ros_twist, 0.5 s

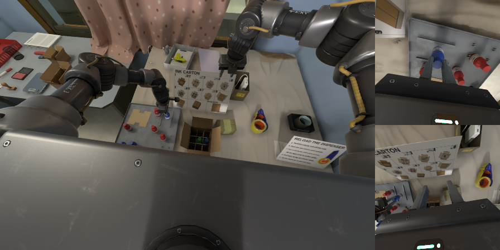R 645 -122 389, 26 0 -97, 11 -99 3, 46. L 522 211 133, 0 0 -100, -100 1 0, 22. Base. Camera 111 8 874, 41 6 -91, 14 -99 0

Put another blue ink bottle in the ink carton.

right_twist: {linear: {x: 0.000, y: 0.000, z: 0.000}, angular: {x: 0.00, y: 0.00, z: 0.00}}
right_gripper: {position: 0.046}
left_twist: {linear: {x: -0.038, y: -0.097, z: 0.225}, angular: {x: 0.00, y: 0.00, z: 0.00}}
left_gripper: {position: 0.000}
cmd_vel: {linear: {x: 0.000, y: 0.000}, angular: {z: 0.000}}
